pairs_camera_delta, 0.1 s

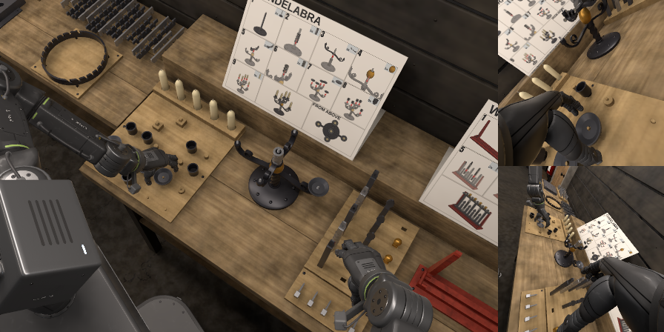R 183 205 871, -1 46 89, -18 -87 45, 81, tips 13 -10 103, 18 89 104, 3 89 105, -11 90 102, -24 88 86. L -238 24 1295, -1 47 88, -82 51 -28, 67, tips 13 0 104, 20 -79 105, 5 -79 105, -8 -34 55, -18 -33 50. Base. Camera 1190, 1 -46 -89

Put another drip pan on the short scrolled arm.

R: rotation rx=+0.0 ry=+0.0 rz=+0.0 | L: position x=+1 y=+1 z=+3 grip=-1 thumb thumb_x=+0 thumb_y=+0 thumb_z=+0 index index_x=+0 index_y=+1 index_z=+0 middle middle_x=+0 middle_y=+0 middle_z=+0 ring ring_x=+0 ring_y=-1 ring_z=-1 little little_x=+0 little_y=+0 little_z=+0 | base forward=+0 left=+0 turn_left=+0.0
